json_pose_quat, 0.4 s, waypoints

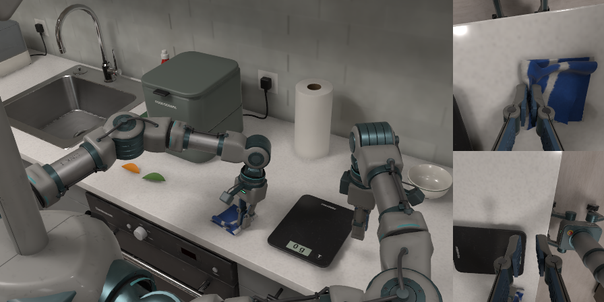R 470 -379 182, 0 0 -100, -99 -13 0, 19. L 502 -63 18, -18 11 -98, 19 98 8, 4. Base. Camera -233 -583 888, 65 49 -58, 56 -82 -7
{"right": {"position": [0.470, -0.379, 0.182], "rotation": [0.001, 0.750, -0.661, -0.002], "gripper": 0.019}, "left": {"position": [0.502, -0.063, 0.018], "rotation": [0.094, -0.093, -0.990, -0.048], "gripper": 0.004}, "base": [0.000, 0.000, 0.000]}

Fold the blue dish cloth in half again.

{"left": {"position": [0.502, -0.063, 0.056], "rotation": [0.095, -0.093, -0.990, -0.047], "gripper": 0.030}}
